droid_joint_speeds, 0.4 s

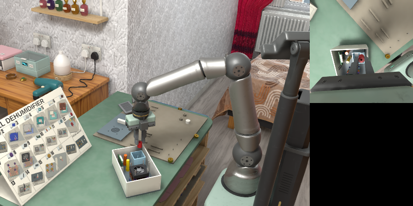R joints -14 10 11 107 -2 64 65, 441 176 120, 0 0 -100, -63 -78 0, 18. Torso joints 290. Base. Camera -121 1188 921, 39 -79 -47, -88 -47 5

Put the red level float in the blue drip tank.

[-0.08, 0.07, 0.03, 0.04, -0.03, -0.10, 0.23, 0.91, 0.000, 0.000, 0.000, 0.000]
